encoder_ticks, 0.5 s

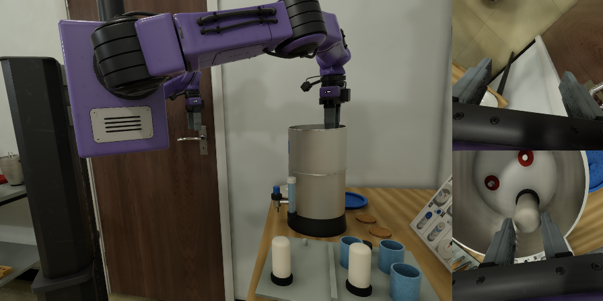R joints 102 13 75 56 73 105 -114, 628 -90 311, 0 0 -100, 85 52 0, 37. L joints 149 110 46 135 -35 -145 90, 326 385 313, 0 0 -100, 0 100 0, 94. Torso joints 845. Base. Camera 47 -699 398, 35 92 -17, 93 -37 -6
3203,2201,2907,2683,2877,3239,752,37,3739,3304,2574,3589,1648,395,3070,94,845,0,0,2048

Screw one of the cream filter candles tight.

3210,2199,2877,2686,2913,3212,217,29,3739,3304,2573,3590,1648,395,3070,94,845,0,0,2048
